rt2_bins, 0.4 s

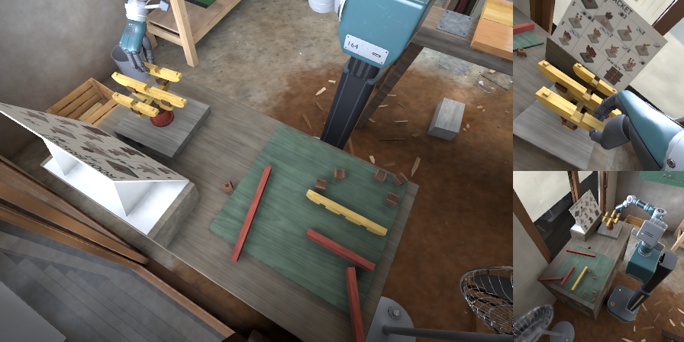R 481 -569 1057, -2 7 -100, 98 18 0, 15, tips 15 31 124, 23 60 125, 7 61 126, -10 43 56, -22 42 51. Base. Camera 870 167 1707, -38 -28 -88, -59 81 0

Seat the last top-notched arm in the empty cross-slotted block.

0 128 128 127 128 128 128 254 128 128 128 128 128 128 128 128 128 128 128 128 128 128 128 128 128 128
